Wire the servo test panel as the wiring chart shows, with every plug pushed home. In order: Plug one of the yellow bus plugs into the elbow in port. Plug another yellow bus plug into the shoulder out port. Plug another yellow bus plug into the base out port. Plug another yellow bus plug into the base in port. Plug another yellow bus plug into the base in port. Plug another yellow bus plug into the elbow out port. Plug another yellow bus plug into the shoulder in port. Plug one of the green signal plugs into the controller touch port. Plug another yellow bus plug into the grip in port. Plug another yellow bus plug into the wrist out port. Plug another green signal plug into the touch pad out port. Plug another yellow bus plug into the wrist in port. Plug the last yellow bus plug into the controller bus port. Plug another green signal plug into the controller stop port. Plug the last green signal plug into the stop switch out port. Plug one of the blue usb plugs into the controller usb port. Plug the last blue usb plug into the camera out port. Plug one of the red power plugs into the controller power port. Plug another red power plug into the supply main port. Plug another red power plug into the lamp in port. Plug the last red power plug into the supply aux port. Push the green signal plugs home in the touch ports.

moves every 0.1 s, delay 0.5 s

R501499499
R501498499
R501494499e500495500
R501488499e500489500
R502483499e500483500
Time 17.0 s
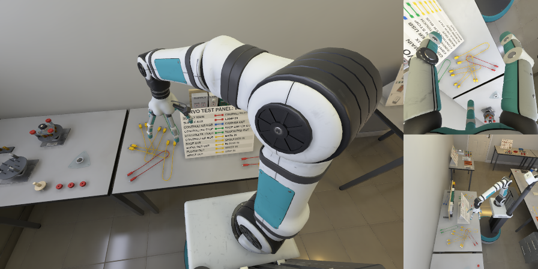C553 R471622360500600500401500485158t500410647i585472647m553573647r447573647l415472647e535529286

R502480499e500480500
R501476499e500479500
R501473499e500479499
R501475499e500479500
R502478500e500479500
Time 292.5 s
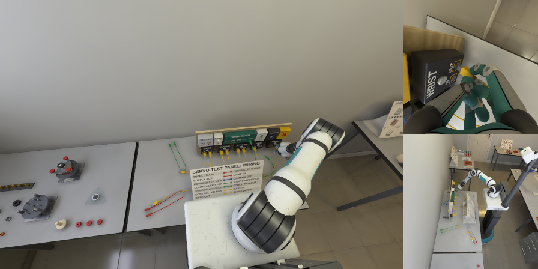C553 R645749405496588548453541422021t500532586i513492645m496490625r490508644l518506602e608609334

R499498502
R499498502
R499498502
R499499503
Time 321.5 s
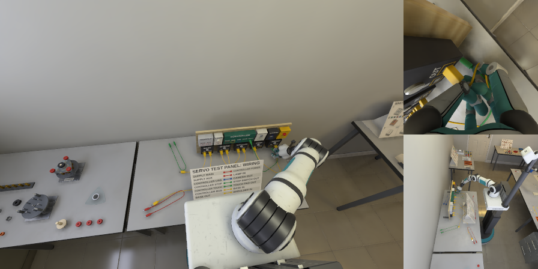C553 R643762407474586544486542410026t500532593i518494646m497491628r488516647l518504606e609634331

R499501507498500500500t500482535
R499502510497500499500t500483533m491492484
Rt500483530m491492484
R498502507498500500500t500485525
Rt500486521
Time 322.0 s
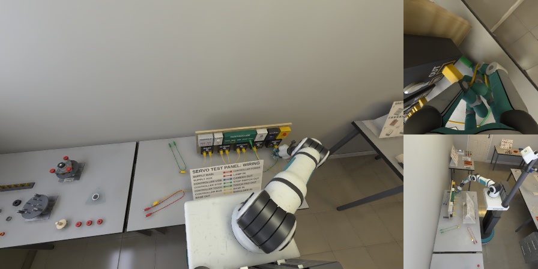C553 R643762407473586544487542410025t500530591i518494646m497490627r488516647l518503605e609633331

Rt500486518
Rt500487516
Rt500487517
Rt500487520m491492484
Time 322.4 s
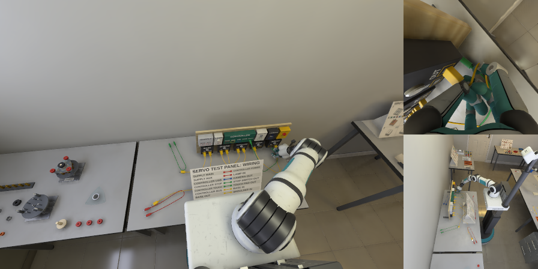C553 R644762408475586543487541410026t500532595i518494646m496491628r488516647l518504607e609635332

Rt500487525
Rt500486529
R496503509
R495505511496498500500t500486529
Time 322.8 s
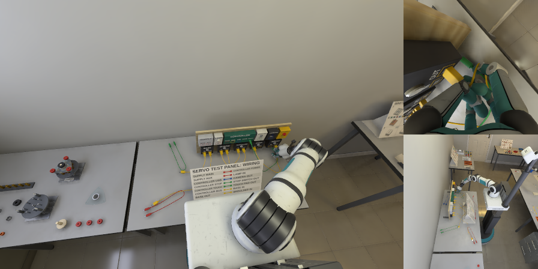C553 R644762408475586544486542410025t500531590i518494646m496491628r488516647l518504605e609635332

R494506513
R493506513496498501500t500486528
hold
R500501502499500500500t500486526
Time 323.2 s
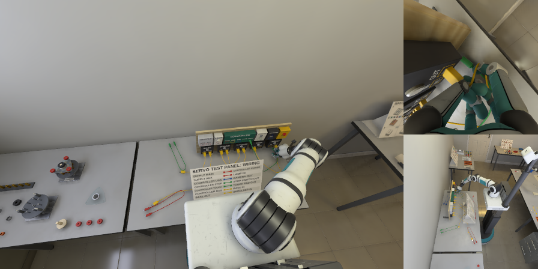C553 R644761408475586544486542410024t500530589i518494646m496491627r488516647l518504605e609635332

hold
Rt500485525
R497501504497499500500t500484526
Rt500484527
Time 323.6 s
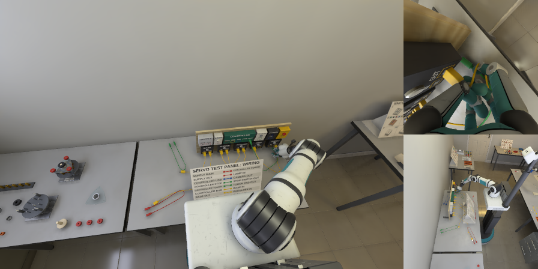C553 R644762410474586544486542410026t500531591i518494646m496491628r488516647l518505605e608637333

R496502505497499500500t500486525
R494504507495498501500t500486523
R493504508495498501500t500487522
R493504508t500487521
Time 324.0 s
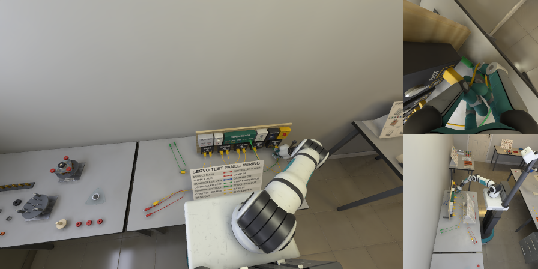C553 R645762408475585546486544411025t500531593i518494646m496491628r488516647l518504606e609635331

Rt500487522
Rt500487523
R494504508496499500500t500486525
Rt500486528
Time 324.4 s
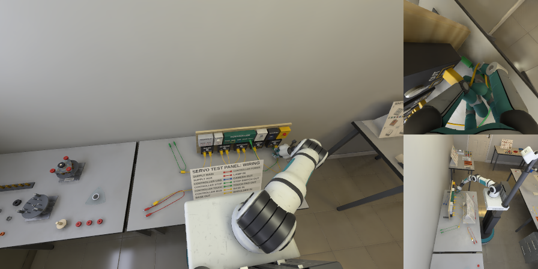C553 R645762408474586544486542410025t500531591i519494646m496491628r488516647l518504606e609636332

Rt500484531
Rt500483533
Rt500485530
Rt500485525
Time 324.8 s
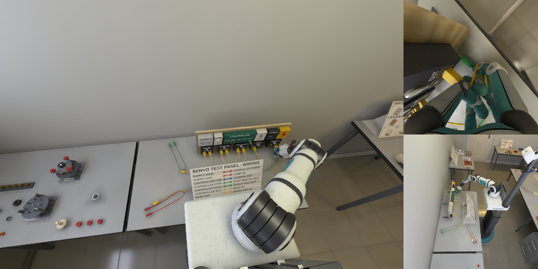C553 R644762409474586544486542410025t500530590i518494646m496491627r488516647l518504605e608636332

Rt500486521
Rt500487518i493502501r505494500
Rt500487517
Rt500488517i494502500
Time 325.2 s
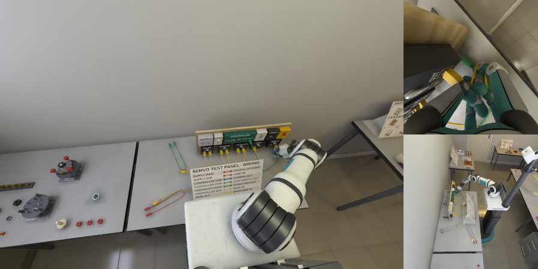C553 R645762409475586544486541410025t500531592i518494646m496491628r488516647l517504606e608636332

Rt500488519
Rt500487523m492491484
Rt500486529
Rt500485533
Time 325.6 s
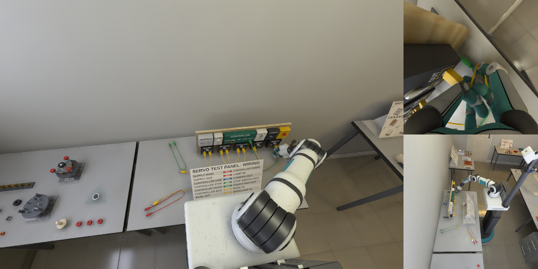C553 R645762409475586544486541410025t500531591i518494647m496491628r488515647l517505606e608636332

hold
Rt500485531
Rt500485528
Rt500485526
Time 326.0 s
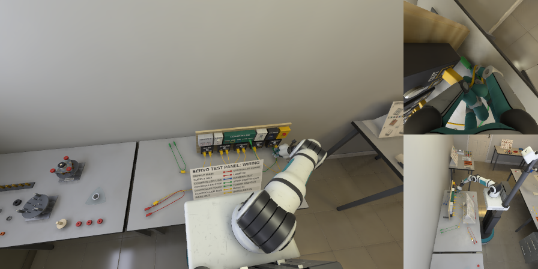C553 R645762409475586544486542410020t500530587i512496647m495491627r492510647l517505604e609636332

Rt500486525
Rt500486523
R492505508
R490506510496498500500
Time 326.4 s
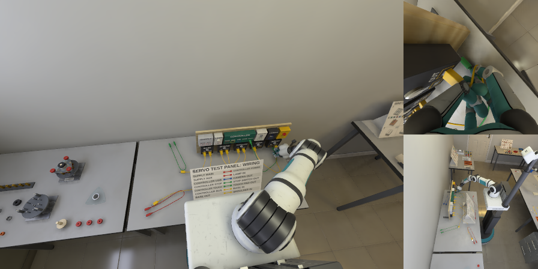C553 R645762409475586544486541410020t500531592i512496647m496491628r493510647l518505606e608636332

R488508512t500486525
R488508512495498501500
Rt500487522
Rt500488518
R490507510t500488515
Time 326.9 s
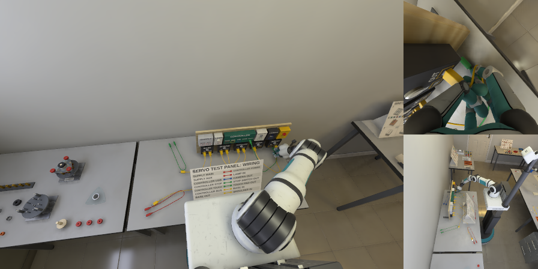C553 R645762409475586544486541410021t500532591i512496647m496491627r493510647l518505605e608636332

Rt500489514
Rt500489516m492491484
R489507511495497500500t500489520m492491484
Rt500489525m492492484
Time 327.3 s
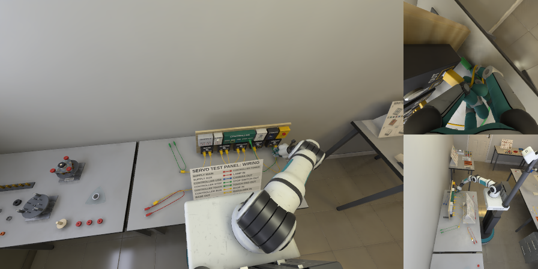C553 R644762410474586544485541410021t500532590i512496647m495492627r493510647l517506605e608638333

Rt500488531m493492484
Rt500486536i486504492r509488492
Rt500484539i482506488r511485488
Rt500485535i484505488r510486488
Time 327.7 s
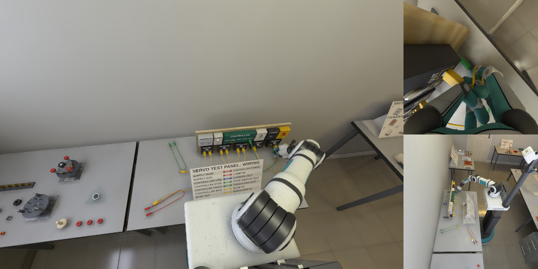C553 R644762410474586544485542410021t500531582i512496647m494491625r493510647l518507601e608638333

Rt500485530i488505490
Rt500487523
R490506509t500488517
Rt500488512
Rt500488511
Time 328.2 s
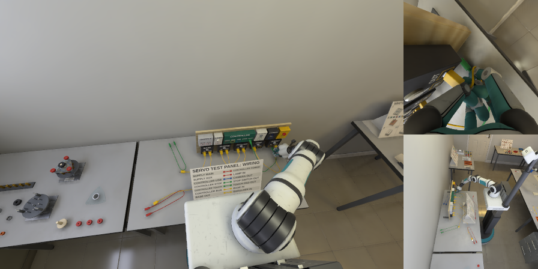C553 R644762410474586544486542410018t500534589i505497643m495491625r496504643l518507603e608638333

Rt500489512
Rt500489518m493491483
Rt500489528
Rt500488536
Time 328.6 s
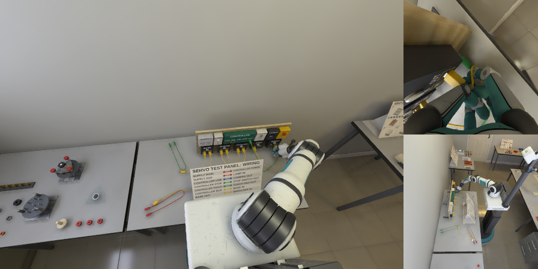C553 R644762410474586543486541410018t500535589i504496642m494491626r495502642l518508603e608638333

Rt500487539
R492507507t500485540
R493506504t500486533
R494505500t500492520m492491484
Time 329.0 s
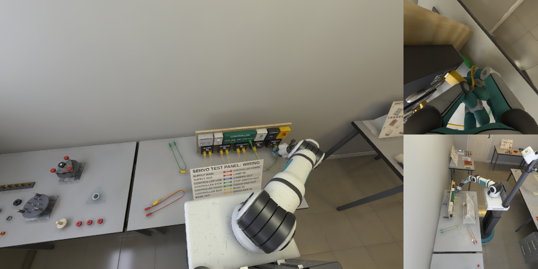C553 R644762411474586543486541410015t500530580i504496642m494490624r495502642l518508599e608638333

R494503496t500494513
R495502492t500494512
R494502490t500490521
R494501488t500486528m493492484
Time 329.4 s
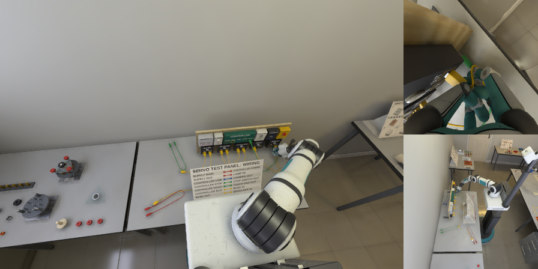C553 R644762410474587543487541410017t500533587i504496642m495491625r495502642l518508602e608638333

R494499487t500485531
R495499485t500485531
R495497485t500487529m492492484
R496496487t500494517m492492484
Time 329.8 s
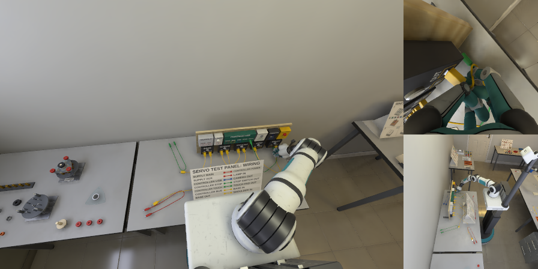C553 R643762407473587541487539409017t500533587i504496642m494490625r495502642l518507601e608635331

R497498492t500496512
Rt500496511
hold
hold
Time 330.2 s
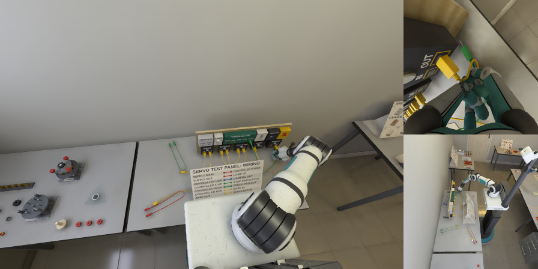C553 R641762401473588540488538408016t500531589i504496642m495490626r495502642l518506604e610630331

Rm492492484
hold
hold
hold
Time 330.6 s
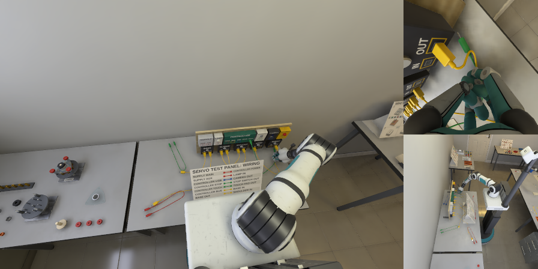C553 R640762398473588540488538408016t500532588i504496642m495490626r495502642l518506603e611626330

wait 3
R500499498
hold
Rt500496513
hold
Rm492492484
hold
R499494497
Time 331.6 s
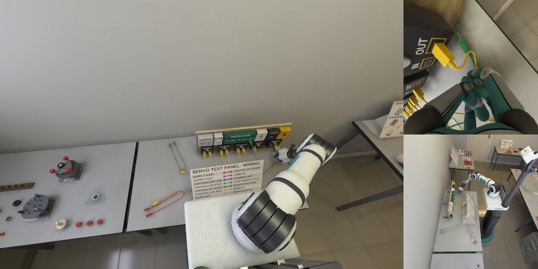C553 R640762398473588539488537408017t500532587i504496642m495490626r495502642l518506603e611627330

R499487495501502500500
R498481492501508501500
R495478488501515503500
R492476483500516502500
R489476478499513499500
R484478473498509498500
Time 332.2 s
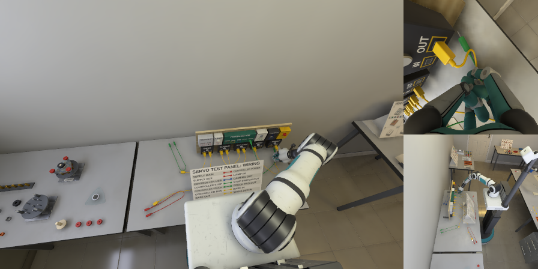C553 R640761397473588540487538408016t500532586i504496642m495490626r495502642l518507603e611626330

R479480468497507497500
R475484464496507497500
R472488460495507498500
R472491461495507498500
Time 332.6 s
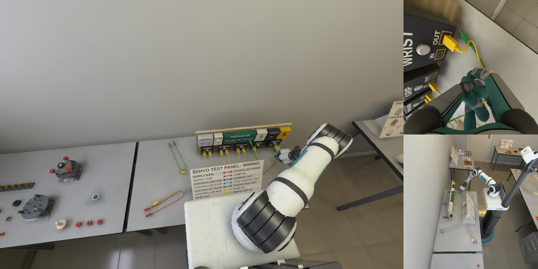C553 R638751392480587545468538413017t500532587i504496642m495490626r495502642l518507602e612611329

R474494464495507499500
R479496471496506499500
R485497478497505499500
R491498487
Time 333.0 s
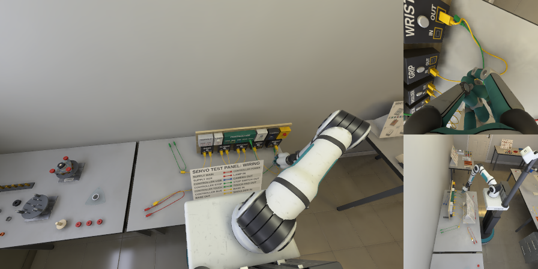C553 R629744378489590543460536416016t500532586i504496642m495490626r495502642l518507603e610593328

hold
R499500499500501500500
R499500499
hold
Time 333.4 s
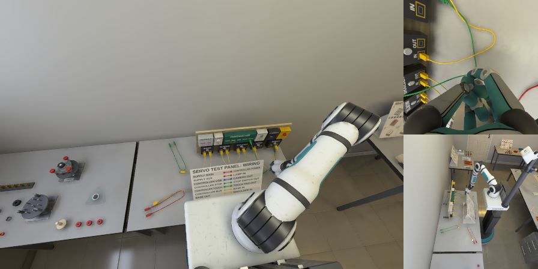C553 R620741364495592538452531418017t500532587i504496642m495490625r495502642l518507602e608584326

hold
Ri496504498r505498498
Ri515498505r494513505
Ri514498504
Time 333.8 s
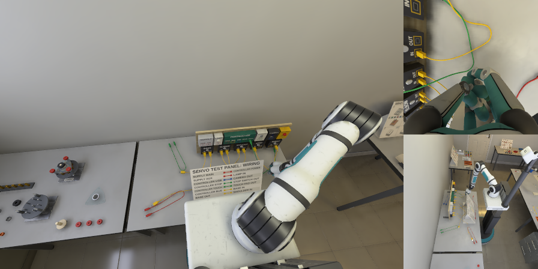C553 R618741361496593537450531419017t500532587i504496642m495490625r495502642l518506602e608583326

Ri513497504r493512504
Ri507498502
hold
hold
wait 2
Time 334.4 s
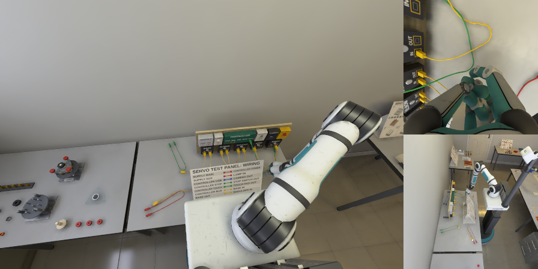C553 R618741361496593537450531419022t500532587i513495645m495490625r492510645l518507602e608583326

hold
hold
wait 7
R492501504501497501500
R485504510503494502500
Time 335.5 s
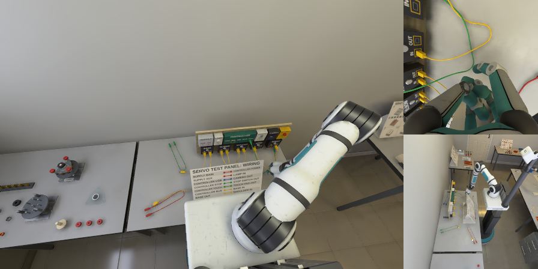C553 R618741361496593537450531419026t500532587i519493647m495490625r488516647l518506602e608583326

R479507514505488502500
R477510516507482502500
R480517511506482502500
R485524506505485502500
R491528503505490501500
R496528502504494500500
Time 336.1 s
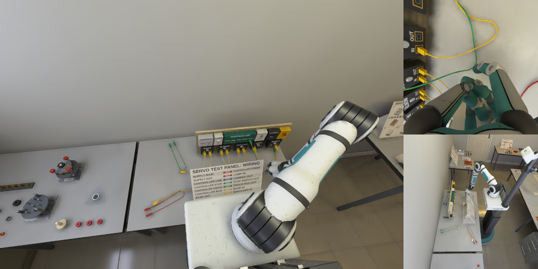C553 R615742364493592539454531417027t500532587i519493647m495490625r488516647l518507602e607584328

R497522503
R497514504
R498506503500500500500
R499501500
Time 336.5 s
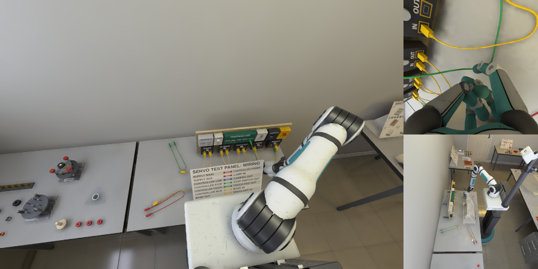C553 R606750369480588543474537411027t500532587i519493647m495490625r488516647l518506602e608594331

hold
hold
hold
Ri487505496r509489496
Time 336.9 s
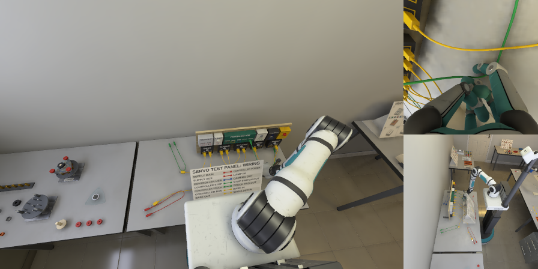C553 R605760371478587545479540411027t500532586i519493647m495490625r488516647l518506602e609605333

Ri483506491r511485491
Ri483506491r511485491
Ri483505489r510486489
Ri486505491r509489491
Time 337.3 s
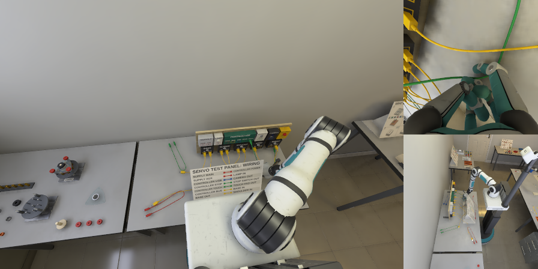C553 R605760371477587544479540411027t500532587i519493647m495490625r488516647l518506602e609605333

hold
hold
hold
hold
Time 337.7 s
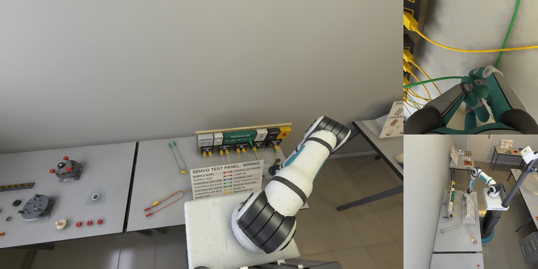C553 R605760371477587544479540411018t500532586i507497642m495490625r495505642l518506602e609605333

R500493499m492492484
R500487499
R499485498
R499486498
hold
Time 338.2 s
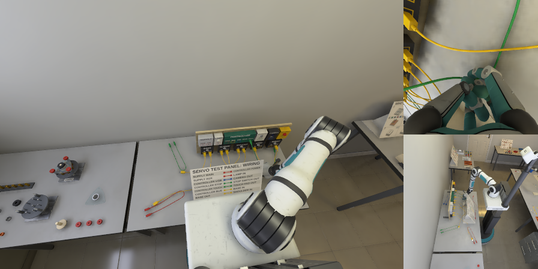C553 R605760371477587544479540411018t500532587i505495642m495490625r494503642l518506602e609605333

R500497499
hold
hold
hold
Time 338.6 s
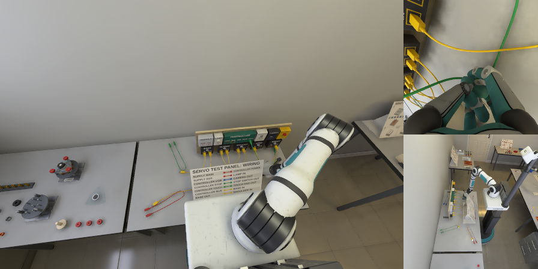C553 R605756371478587544479540411018t500532586i505495642m495490625r494503642l518506602e608601332

R501493496501499500500
R503487492500497500500
R504485489500496500500
R504485489500497500500
R504484491500497500500
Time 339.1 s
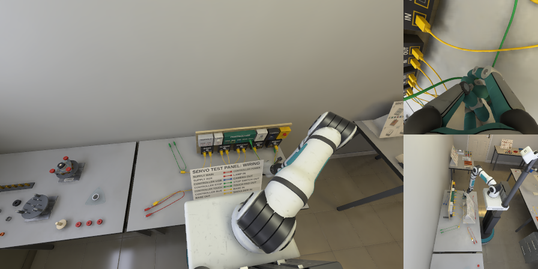C553 R605754371477587544479540411018t500532587i505495642m495490625r494503642l518506602e608599332

R503483492500497500500
R503483493500498500500
R502483493500498500500
R502482494501498499500
